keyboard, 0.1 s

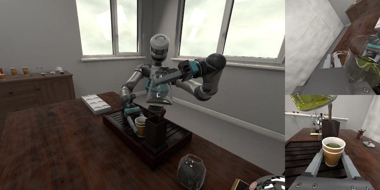R 4 351 523, 43 24 -87, -90 0 -44, 54. L 55 116 461, -94 30 -17, 3 57 82, 10. Camera 438, 1 34 94, 100 -2 0

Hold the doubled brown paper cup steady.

R> x3 L> d15 f9 s4 i3 q2 l1 x10
